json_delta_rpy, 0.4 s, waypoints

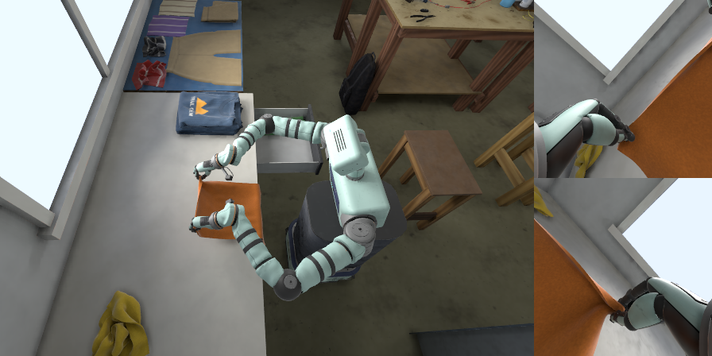R 704 -106 932, 29 0 -96, 96 0 29, 0, tips 15 34 105, 18 45 105, 4 43 105. L 699 129 933, 28 0 -96, -96 -1 -28, 0, tips 10 -43 103, 17 -35 103, 4 -47 108. Base. Camera 520 527 1932, -9 -53 -85, -100 7 6

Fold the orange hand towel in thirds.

{"right": {"position": {"x": 46.9, "y": -0.4, "z": -19.9}, "rotation": {"roll": -0.1, "pitch": -1.2, "yaw": 0.3}, "thumb": {"thumb_x": 3.4, "thumb_y": 34.7, "thumb_z": -21.1}, "index": {"index_x": -2.6, "index_y": -21.6, "index_z": -11.8}, "middle": {"middle_x": 0.0, "middle_y": -11.4, "middle_z": -6.7}}, "left": {"position": {"x": 47.8, "y": -0.2, "z": -21.3}, "rotation": {"roll": 0.0, "pitch": -1.2, "yaw": -0.1}, "thumb": {"thumb_x": 7.2, "thumb_y": -30.1, "thumb_z": -19.2}, "index": {"index_x": -2.2, "index_y": 16.1, "index_z": -10.2}, "middle": {"middle_x": 0.7, "middle_y": 19.2, "middle_z": -10.9}}, "base": {"forward": -0.3, "left": -0.1, "turn_left": 0.0}}
